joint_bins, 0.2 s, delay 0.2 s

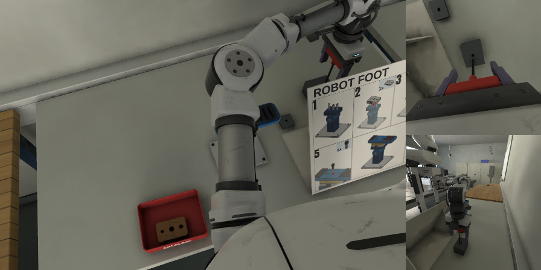R joints 28 104 102 67 -107 -85 -164, 550 -557 118, 0 0 -100, 95 -32 0, 76. Torso joints 605. Base. Camera 246 33 785, 45 -23 -86, -57 -82 -8

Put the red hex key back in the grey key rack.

128 128 128 129 128 128 128 154 128 128 128 128
